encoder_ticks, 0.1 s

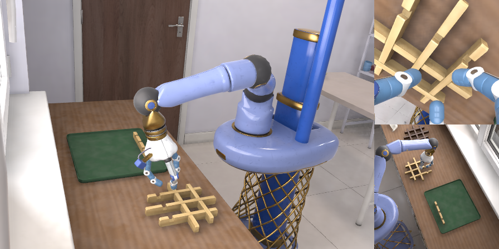R joints -48 63 -60 72 57 90 81, 538 205 865, -27 11 -96, -6 -99 -10, 39, tips 0 -28 146, 24 14 146, -24 14 146. Torso joints 480. Base. Camera 998 979 1436, -50 -77 -40, -86 51 10
1501,2768,1364,2862,2697,3077,2970,39,0,-28,146,24,14,146,-24,14,146,480,0,0,2048

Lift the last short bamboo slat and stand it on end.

1486,2732,1349,2946,2651,3023,2830,48,0,-32,146,28,16,146,-28,16,146,481,0,0,2048
